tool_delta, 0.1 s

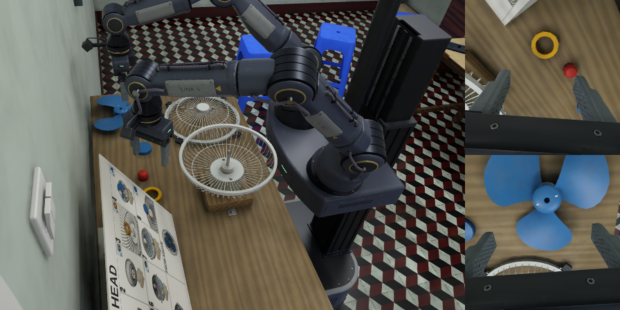R -284 746 1047, 0 100 0, -28 0 96, 110. L -146 711 707, 0 100 0, -92 0 40, 72. Base. Camera 1678, 6 70 71, 100 -9 0

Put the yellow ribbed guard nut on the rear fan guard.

R500500500 L500504532499500497500 B500500500
